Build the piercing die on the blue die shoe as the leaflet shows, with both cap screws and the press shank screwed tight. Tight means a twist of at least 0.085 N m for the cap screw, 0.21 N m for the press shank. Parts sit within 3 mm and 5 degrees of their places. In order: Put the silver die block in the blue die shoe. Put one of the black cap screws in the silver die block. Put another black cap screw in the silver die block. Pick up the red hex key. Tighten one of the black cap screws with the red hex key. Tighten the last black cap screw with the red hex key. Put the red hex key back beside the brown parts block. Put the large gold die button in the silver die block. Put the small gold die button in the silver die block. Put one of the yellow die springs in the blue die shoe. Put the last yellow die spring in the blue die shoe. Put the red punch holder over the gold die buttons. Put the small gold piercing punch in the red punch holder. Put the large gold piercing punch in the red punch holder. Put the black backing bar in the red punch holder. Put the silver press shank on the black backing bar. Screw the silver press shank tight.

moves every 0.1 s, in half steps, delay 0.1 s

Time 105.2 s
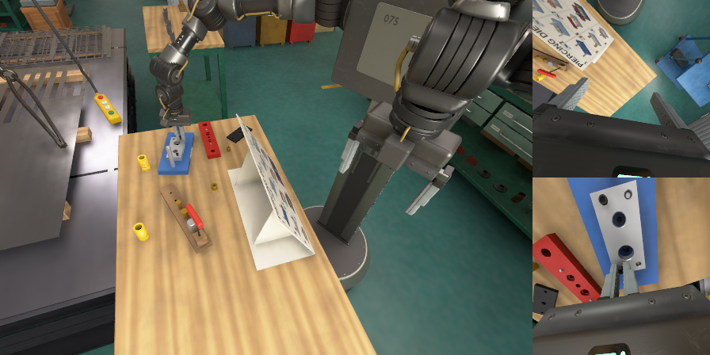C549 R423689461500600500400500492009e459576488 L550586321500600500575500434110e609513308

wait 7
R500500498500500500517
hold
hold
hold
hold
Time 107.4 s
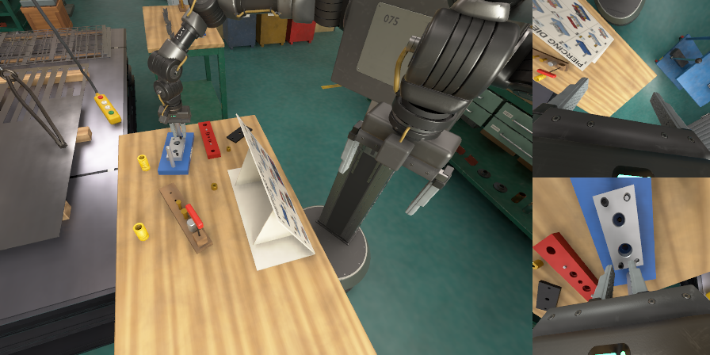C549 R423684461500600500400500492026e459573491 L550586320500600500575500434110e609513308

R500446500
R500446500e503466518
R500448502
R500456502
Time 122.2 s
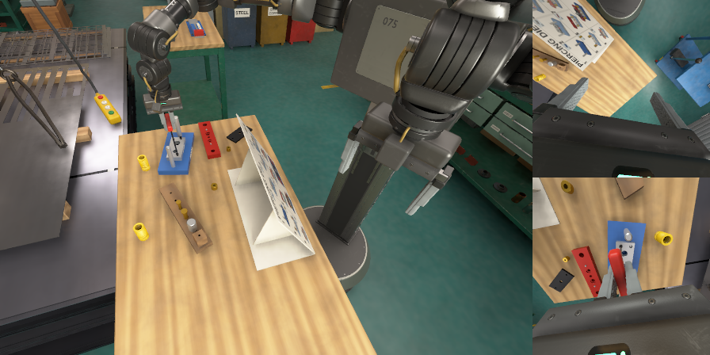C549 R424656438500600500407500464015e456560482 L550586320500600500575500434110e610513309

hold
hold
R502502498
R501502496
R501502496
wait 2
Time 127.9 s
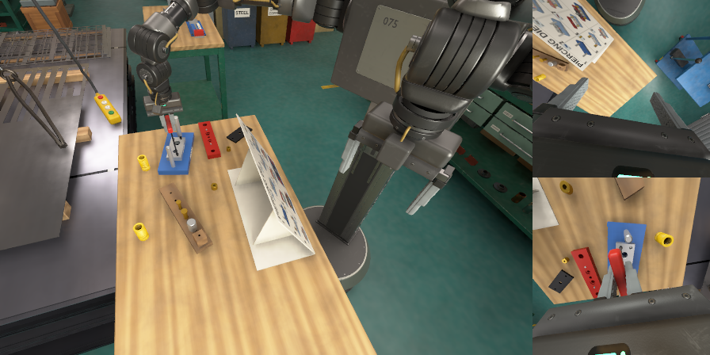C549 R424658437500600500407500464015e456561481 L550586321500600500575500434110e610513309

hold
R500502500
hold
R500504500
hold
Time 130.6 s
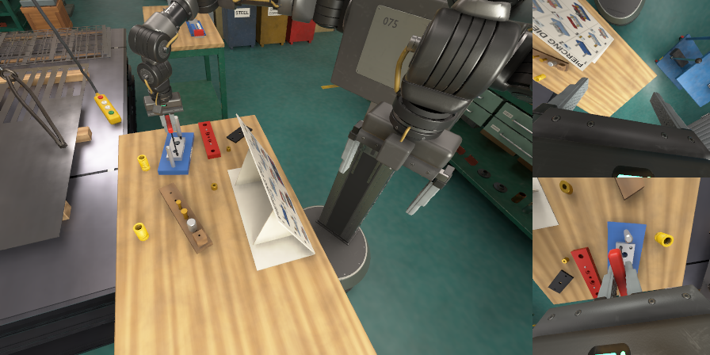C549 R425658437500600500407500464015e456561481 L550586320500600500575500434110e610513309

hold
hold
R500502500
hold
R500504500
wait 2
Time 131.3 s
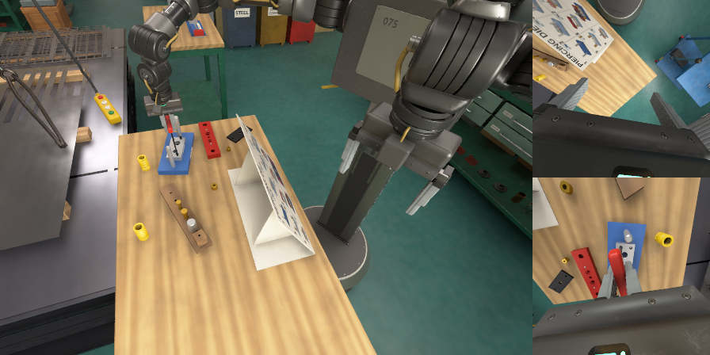C549 R424658437500600500407500464015e456561481 L550586320500600500575500434110e610513309

R500498500
R500496500500500500500
hold
R502494500500500502500
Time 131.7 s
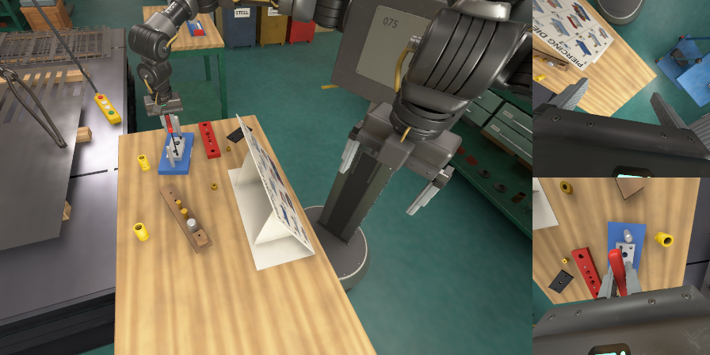C549 R425658437500600500407500464015e456561482 L550586320500600500575500434110e610513309

hold
hold
hold
hold
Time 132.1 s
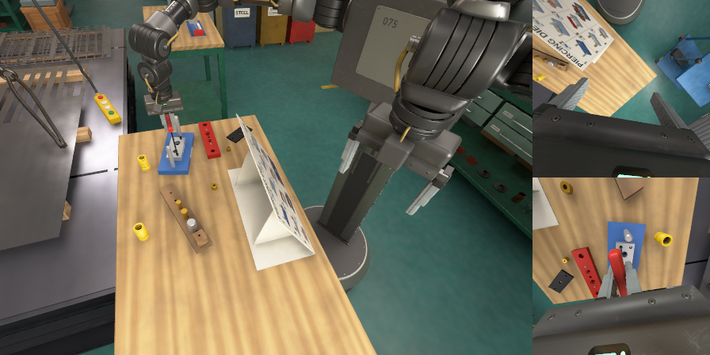C549 R425657437499600500407499464015e456560482 L550586320500600500575500434110e610513309

hold
hold
hold
hold
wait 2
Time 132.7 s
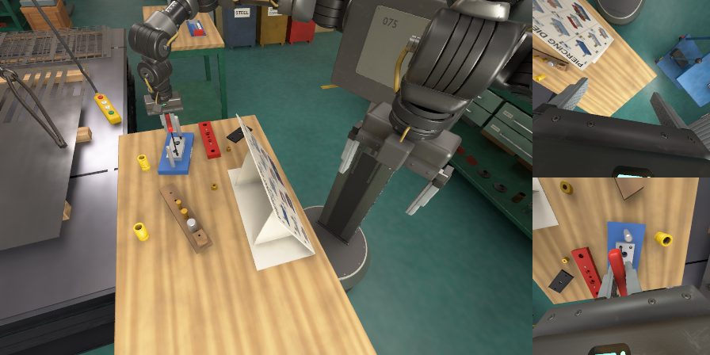C549 R425657437499600500407499464015e456560482 L550586320500600500575500434110e610513309

hold
R500502500
R500504500
R502504500
R502504500
R500504500
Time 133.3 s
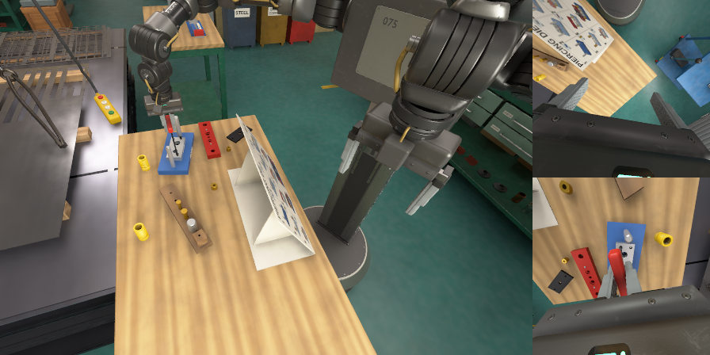C549 R425658437499600500407499464015e456561482 L550586320500600500575500434110e610513309

R500506500
hold
R500500500
hold
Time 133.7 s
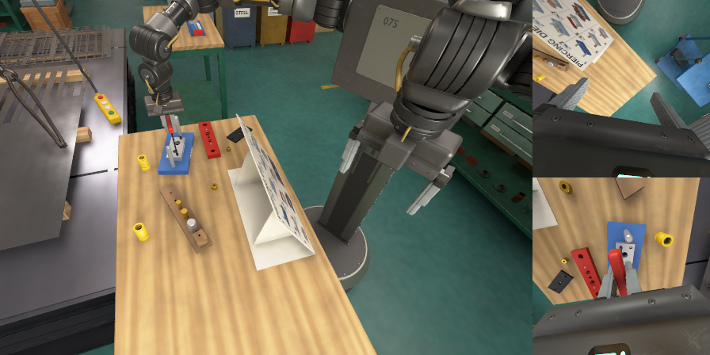C549 R425658437499600500407499464015e456561481 L550585320500600500575500434110e610513309

hold
hold
hold
R502498500
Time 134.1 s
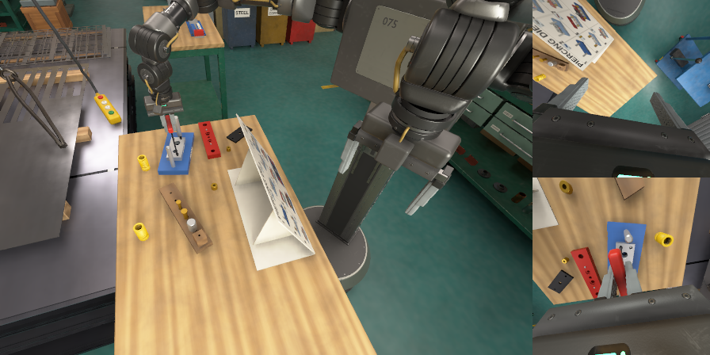C549 R425658437499600500407500464015e456561482 L550586320500600500575500434110e610513309

hold
hold
hold
hold
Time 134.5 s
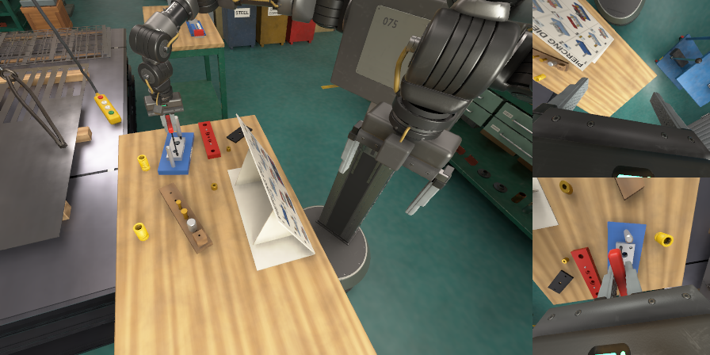C549 R425658437499600500407499464015e456561482 L550586320500600500575500434110e610513309

R500500500
R500502500
R500504500
hold
R502504500500504500500
R502504500500510500500
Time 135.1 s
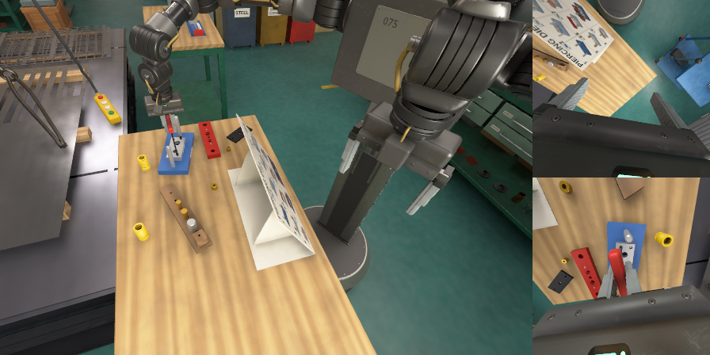C549 R425658437499600500407499464015e456561482 L550586320500600500575500434110e610513309

R502504500500514500500
R498504500500518498500
R498504500500518498500
R498504500500520498500
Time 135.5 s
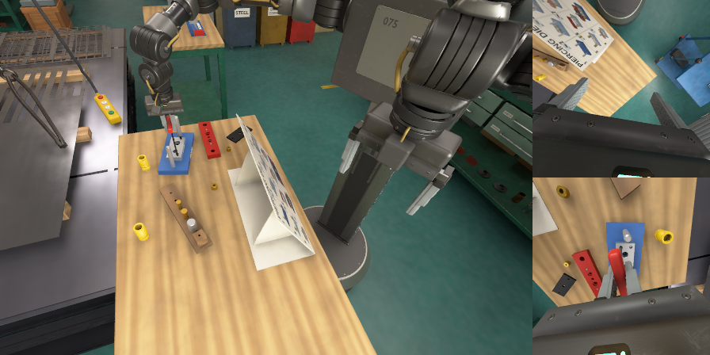C549 R425658437499600501404499471015e456561481 L550586320500600500575500434110e610513309

R500504500500518500500
R500504500500518500500
R500504502498518500500
R500504502498518500500
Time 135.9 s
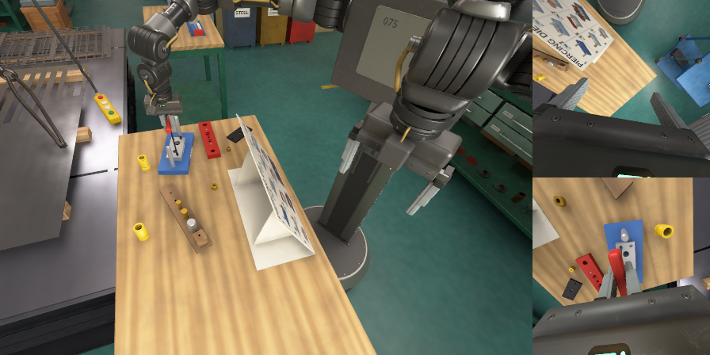C549 R425658437500600501401500483015e456562481 L550586320500600500575500434110e610513309

R500504500500520500500
R500504500500518500500
R500504500500518500500
R500504500500518500500
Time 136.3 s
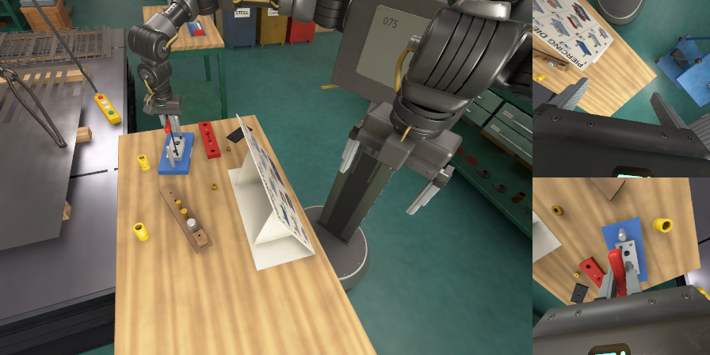C549 R425658437500600501400500496015e456562481 L550586321500600500575500434110e610513309

R500504500500520500500
R500504500500520500500
R500504500500518500500
R500504500500518500500
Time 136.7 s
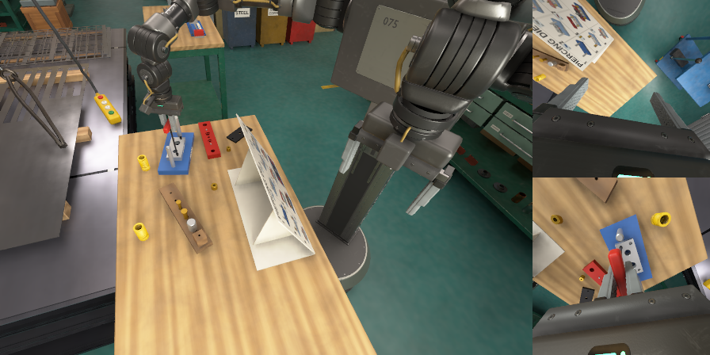C549 R425658437500600501400500508015e456563481 L550586320500600500575500434110e610513309

R500504500500518500500
R500504500500520500500
R500504500500518500500
R500504502498518500500
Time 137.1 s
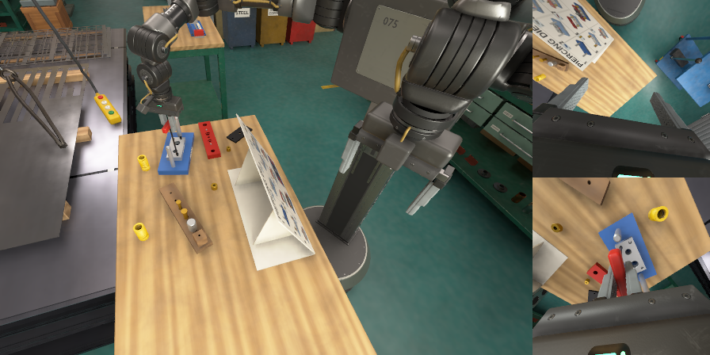C549 R425658437500600501402500520015e456563481 L550586320500600500575500434110e610513309

R500504502498518500500
R500504500500520500500
R500504502500520500500
R500504500500518500500
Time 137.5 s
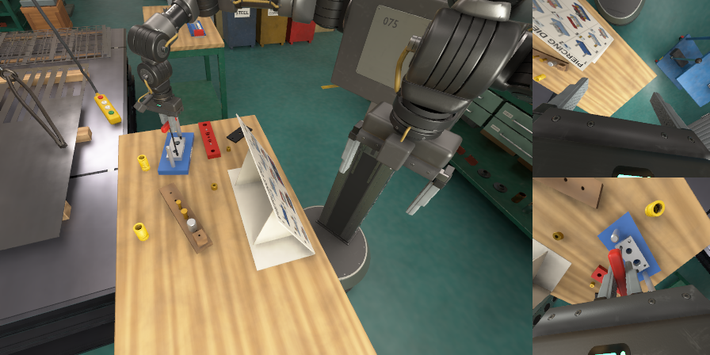C549 R425658437500600501405499532015e456564482 L550586321500600500575500434110e610513309

R500504500500518500500
R500504502500518500500
R500504500500520500500
R500504500500520500500
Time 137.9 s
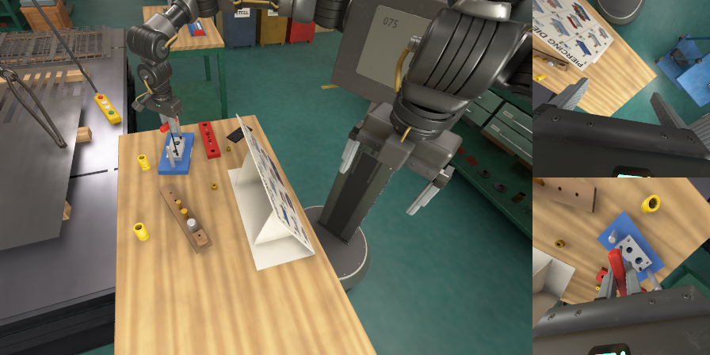C549 R425658437500600501410499543015e456564482 L550586320500600500575500434110e610513309

R500504502500518500500
R500504500500518500500
R500504502500518500500
R500504502500518500500
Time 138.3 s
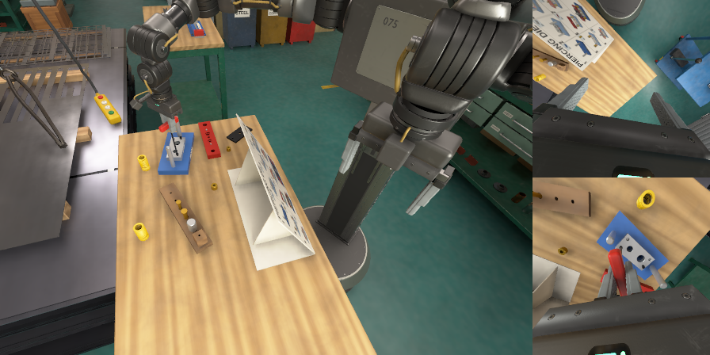C549 R425658437500600501416499554015e456565482 L550586320500600500575500434110e610513309

R500504502500518500500
R500504502500520500500
R500504502500520500500
R500504502500520500500
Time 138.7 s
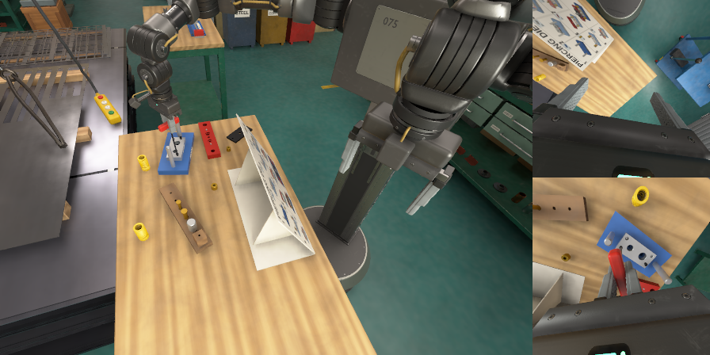C549 R425658437500600501423499563015e456565482 L550586320500600500575500434110e610513309

R500504500502518500500
R500504500502518500500
R500504502500518500500
R500504502500518500500
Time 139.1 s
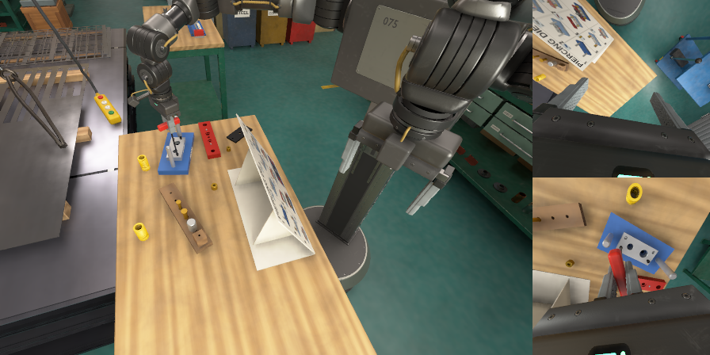C549 R425658437500600501431499572015e456565482 L550586320500600500575500434110e610513309

R500504502500518500500
R500504502500520500500
R500504502500520500500
R500504502500518500500
